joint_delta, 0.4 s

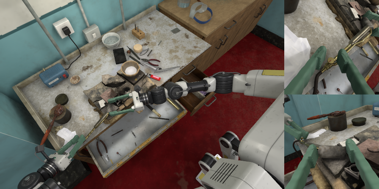R joints 103 -19 -67 54 -8 -11 -130, 735 394 59, 48 87 -10, 87 -48 -2, 58. L joints -34 116 45 46 -5 79 -79, 716 609 36, 40 -77 -51, -66 -62 42, 23. Torso joints 190. Camera 359 473 808, 38 -29 -88, -65 -76 -4

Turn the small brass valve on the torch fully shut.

R500501500502499499500490 L579478437578470421508500
